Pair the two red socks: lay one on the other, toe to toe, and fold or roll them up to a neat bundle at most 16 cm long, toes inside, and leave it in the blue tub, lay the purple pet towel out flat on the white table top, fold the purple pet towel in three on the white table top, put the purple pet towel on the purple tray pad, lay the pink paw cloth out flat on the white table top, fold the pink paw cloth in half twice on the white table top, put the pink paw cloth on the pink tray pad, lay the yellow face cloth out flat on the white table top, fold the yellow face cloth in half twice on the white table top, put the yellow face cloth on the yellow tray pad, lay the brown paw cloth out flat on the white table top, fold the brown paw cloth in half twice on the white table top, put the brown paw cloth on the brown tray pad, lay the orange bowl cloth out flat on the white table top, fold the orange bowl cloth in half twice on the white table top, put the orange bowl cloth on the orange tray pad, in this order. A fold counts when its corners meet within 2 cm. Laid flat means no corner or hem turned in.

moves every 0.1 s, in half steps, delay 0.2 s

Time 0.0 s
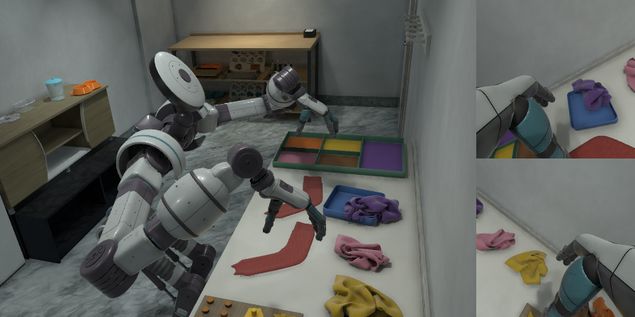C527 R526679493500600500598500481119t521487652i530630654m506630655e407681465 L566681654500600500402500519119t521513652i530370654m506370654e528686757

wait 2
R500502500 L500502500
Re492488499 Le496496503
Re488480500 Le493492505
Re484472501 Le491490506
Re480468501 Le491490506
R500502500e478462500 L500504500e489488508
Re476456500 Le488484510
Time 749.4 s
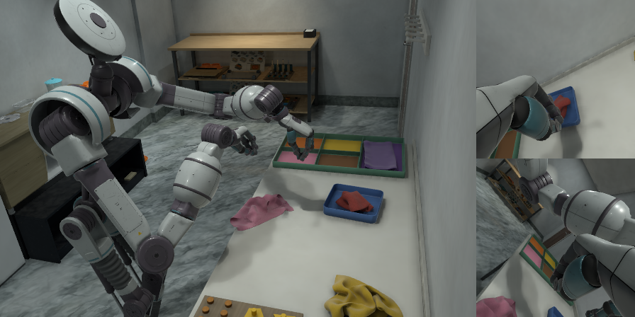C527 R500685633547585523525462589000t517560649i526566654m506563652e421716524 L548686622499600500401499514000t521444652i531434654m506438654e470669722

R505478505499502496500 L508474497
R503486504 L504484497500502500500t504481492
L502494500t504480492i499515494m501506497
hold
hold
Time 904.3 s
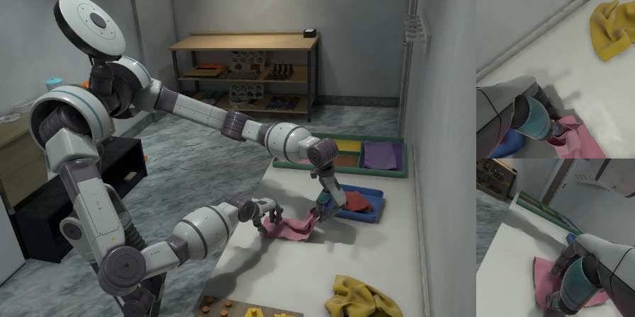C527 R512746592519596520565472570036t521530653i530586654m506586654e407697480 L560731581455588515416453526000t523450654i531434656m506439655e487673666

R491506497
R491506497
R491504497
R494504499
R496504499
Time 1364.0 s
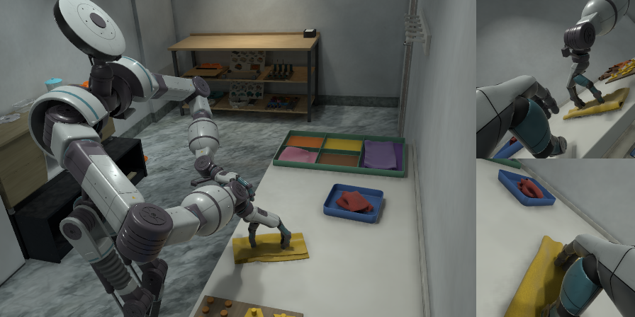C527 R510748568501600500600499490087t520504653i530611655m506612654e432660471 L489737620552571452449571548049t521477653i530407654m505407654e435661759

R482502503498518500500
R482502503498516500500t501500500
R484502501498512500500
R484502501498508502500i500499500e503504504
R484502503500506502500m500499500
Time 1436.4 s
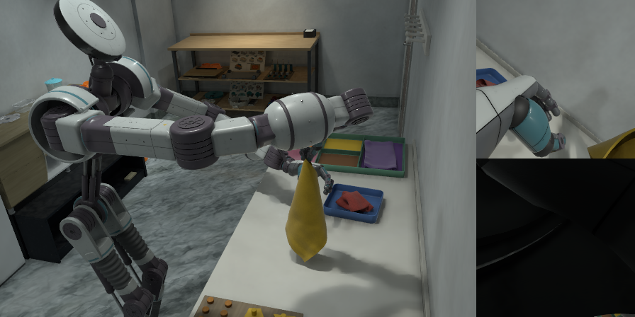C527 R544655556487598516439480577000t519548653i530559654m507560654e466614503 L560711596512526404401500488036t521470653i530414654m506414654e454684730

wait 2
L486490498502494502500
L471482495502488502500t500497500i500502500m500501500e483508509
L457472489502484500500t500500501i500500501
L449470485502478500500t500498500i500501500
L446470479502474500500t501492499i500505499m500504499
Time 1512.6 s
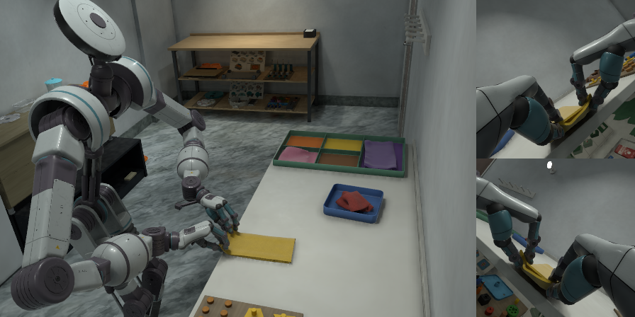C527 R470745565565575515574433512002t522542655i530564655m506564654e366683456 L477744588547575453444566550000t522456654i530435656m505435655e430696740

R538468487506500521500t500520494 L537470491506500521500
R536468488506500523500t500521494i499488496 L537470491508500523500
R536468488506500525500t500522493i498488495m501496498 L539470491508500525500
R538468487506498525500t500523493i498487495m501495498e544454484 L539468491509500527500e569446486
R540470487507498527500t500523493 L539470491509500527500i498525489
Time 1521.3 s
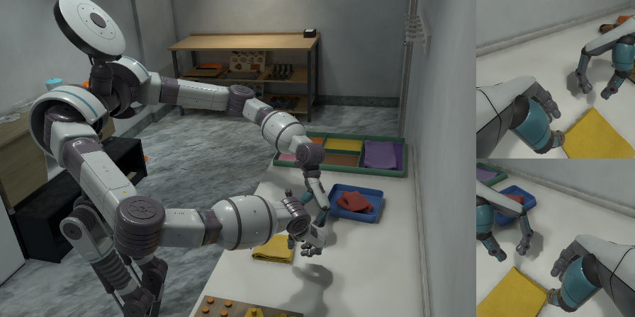C527 R535733541463582544592538507026t521535653i530581654m505581654e430651467 L543733575445582482425462555026t521466653i530419655m506419654e490654692

R493490507498480490500t500497500i500502500m500503500 L498470535495500485500t500502500m500498500
R492488510498476488500t500498500m500502500 L493464544495500483500
R488490512498472486500t500497500i500503500m500503500 L491464550495500481500t500502500i500498500m500498500
R488492514495470485500t500498500m500502500 L486466549492500479500
R486496515495470485500t500497500i500503500m500503500 L482476550492500477500t501503500i500497500m500498500
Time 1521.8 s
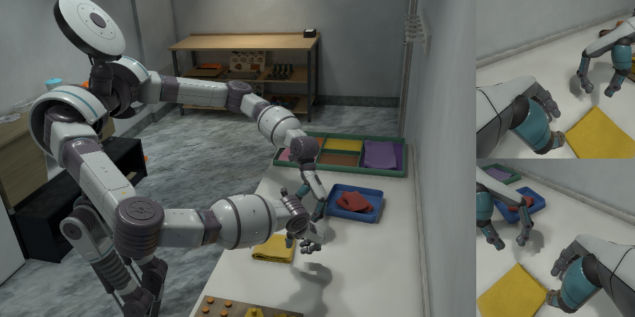C527 R534732543463585537593531521031t521533653i530583654m505584654e429651466 L543727582455587480421473556030t521467653i530417655m506417654e486650706

R486496515497470484500m500501500e497498496 L482484548494500477500t501502500i500499500e468486573
R485496517497470484500t500496500i500503500m500503500 L477490545494502479500t500503500i500498500m500497500
R487496519497470484500t500498500i500501500m500501500 L471490544492502479500t500501500m500498500
R485502521498470486500t500496500i500503500m500504500 L465494545492500479500t500502500i500497500m500497500
R482502523498470486500t500499500i500502500m500502500 L463496545494500479500i500498500m500499500
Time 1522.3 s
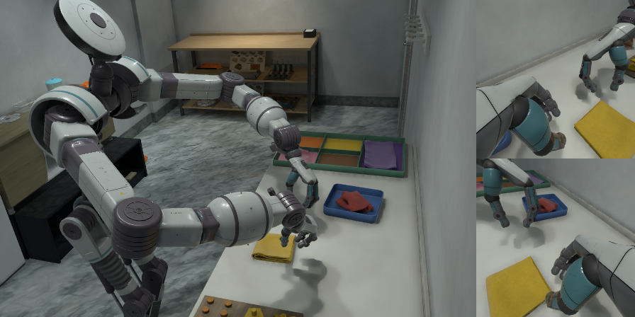C527 R530730546468592524587518545038t521529653i530587654m505587654e429652466 L539722594475593475418493557036t521470653i530414655m506414654e477647725

R482500525497470484500t500496500i500504500m500504500 L461496541494500479500t500503500i500497500m500498500
R484498525497470484500t500499500i500502500m500501500 L456496540492500479500t500502500i500499500
R482502525498468486500t500496500i500503500m500503500 L450498539492500479500t500503500i500498500m500498500
R482502527498470486500t500498500i500501500m500501500 L446500540494500479500e439512557
R480504528497470484500t501496500i500503500m500504500 L443502536494502477500t500503500i500497500m500497500
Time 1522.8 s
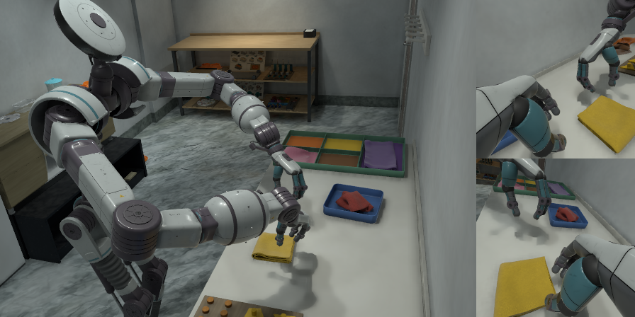C527 R526731552476596514574509567045t521525653i530591654m505591654e428654466 L529721605494595469419514557041t521473653i530411655m505411654e463650742

R481502530497470484500t501499500i500501500m500501500e505502503 L441504533492502475500t500501500i500499500m500499500
R481506530498472486500t500496500i500504500m500504500 L433512532491500473500t500503500i500497500m500497500e426528552
R481506532498474488500t500499500i500501500m501500500 L429514533491500471500t500501500i499500500m501500500e427520547
R483508529498476488500t500496500i500504500m501504500 L430516529491500473500t500503500i500497500m500497500e432514540
R484512527498478490500 L431520526492500477500e439512533
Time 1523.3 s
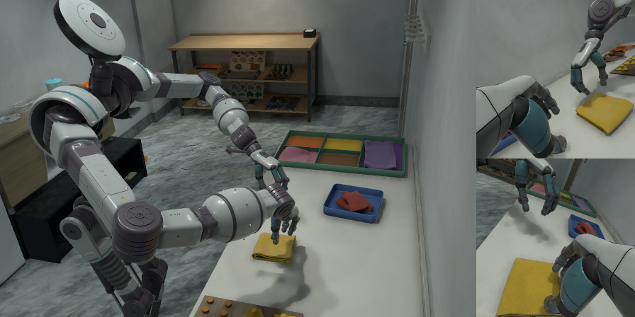C527 R522732559487599506554502584053t521521653i530595654m505595655e429656467 L514721614516591463425536555048t521476653i530408655m505408655e444655756

R486512525498480490500t500499500i500501500m500501500 L435522524492500479500t500501500i500499500m500499500e442514528
R487514520498480490500t500497500i500502500m500502500 L437526521494500479500t500503500i500498500m500498500e443518524
R491514516498480490500t500498500 L436528519494500477500i500498500m500498500
R492514512498480490500 L434530520492500477500t500501500i500499500m500499500e442526518
R493520507499486492500 L428540519492500479500t501502500i500498500m500498500
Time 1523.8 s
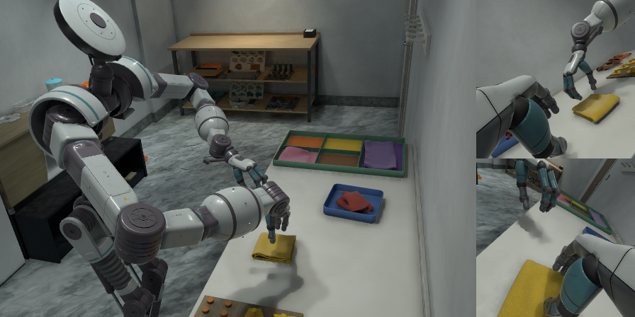C527 R518735565495600503538499593058t521519653i530597654m506597655e429658468 L499725620533584458433553553052t521478653i530406655m506406655e432658762

R498520502499492496500 L426546517495500481500i500499500m500499500
R500520500 L429552514495500485500
R500526500 L435554513496500489500t500501500i500499500
R500524500 L449548511496500490500
R500516500 L463536507499500492500
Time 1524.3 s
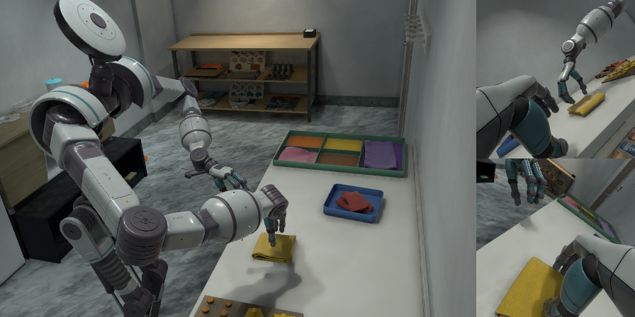C527 R517739567501600502527498596061t521517653i530598654m506599655e429661470 L481734625548574453445567550057t522481653i530404655m506403655e418665766

R500508500 L478522504499500496500e497508496
hold
hold
hold
R500508500
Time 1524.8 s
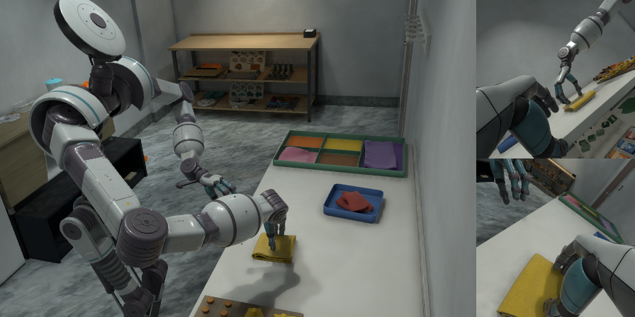C527 R517743567501600502527498596061t521517653i530598654m506599655e429663470 L473742626552571452449571548058t522481653i530403655m506403655e414668765

R500514500
R500516500
R500512500
R500510500
R500508500
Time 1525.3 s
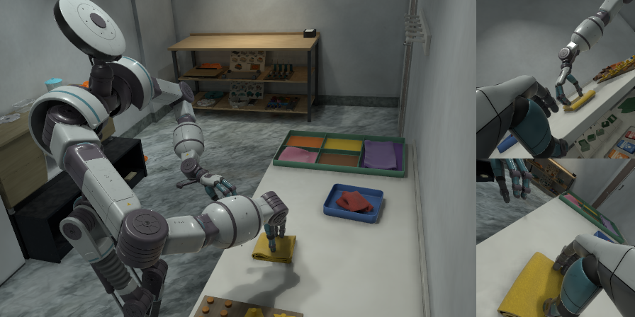C527 R517746567500600502527498596061t521517653i530599654m506599655e429664471 L473742626552571452448571549058t522481653i530403655m506403655e414668765

hold
R500504498i500501500m499500500
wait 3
R500502500500502500500t500499501m500501500
R500502500500504500500
R498504500500508500500
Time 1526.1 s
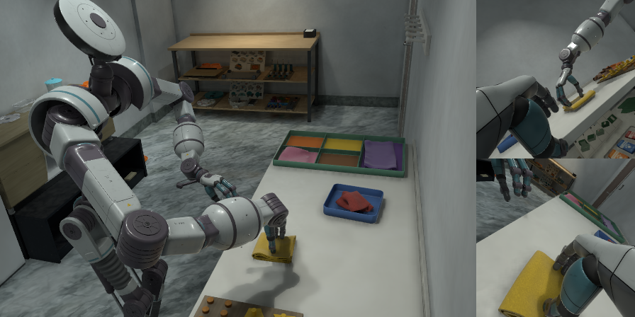C527 R517747567501600502527498596062t521517653i530599654m505599654e429664471 L473742626552571452448571549058t522481653i530403655m506403655e414668765

R498504500500512500500t501499500i500501501e497490492
R496502501500516500500
R496502501500520500500
R494504501500524500500t502499500
R494502501500526500500
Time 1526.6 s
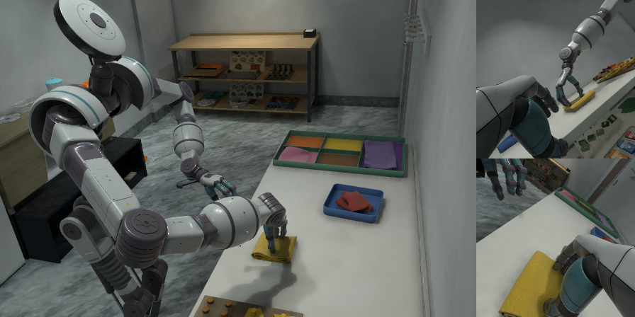C527 R517746567501600501537499593062t520517654i530599655m506600654e428663469 L473742626552571452448571549058t522481653i530403655m506403655e414668765

R492502501500528500500
R490504500500530500500i500500499m500499500
R488504502500534500500
R486504502500536500500
R486504502500536500500t502499500
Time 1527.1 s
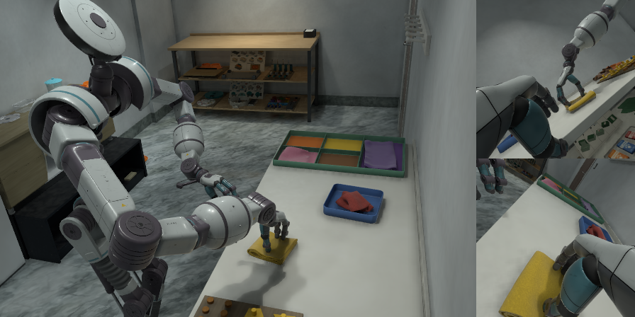C527 R515747567501600501558499581062t521517653i530599655m506600654e424663467 L473742626552571452448571549058t522481653i530403655m506403655e414668765

R486504502500538500500
R484504503500540500500
R485502505500540498500e476532502
R483504505500540498500
R483504505500540500500
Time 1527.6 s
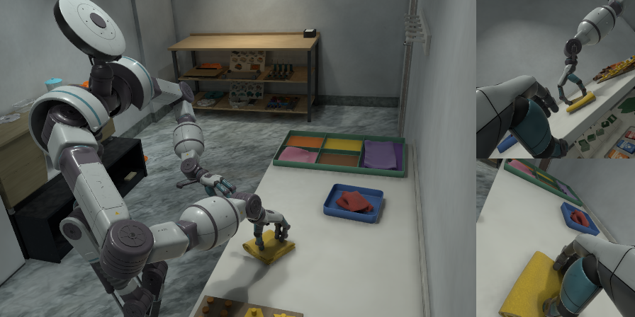C527 R512747568501600501582499557062t521517653i530599654m506599654e418670466 L473742626551571452448571549058t522481653i530403655m506403655e414668765

R480504503500540500500
R479502506500540498500
R477504506498538500500
R478504504498538500500i500501501
R478502504500536500500m501499501e495530517
